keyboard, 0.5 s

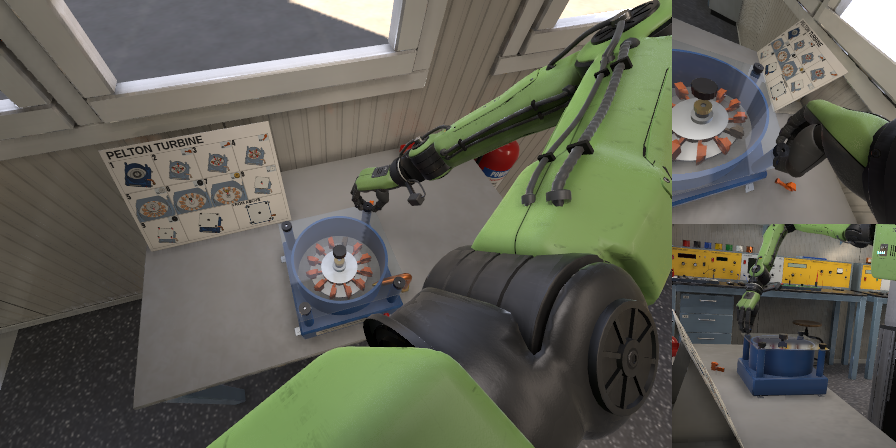R 82 591 432, 0 100 1, -92 0 38, 17, tips 15 31 124, 24 63 125, 5 62 126, -10 43 56. Base. Head -37 57. Camera 766, 0 84 54, 100 0 0

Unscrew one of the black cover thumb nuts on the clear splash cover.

> d1 r2 i1 q15 l2 x15 thumb 0 3 -1 index -1 -2 -1 middle 0 -1 0
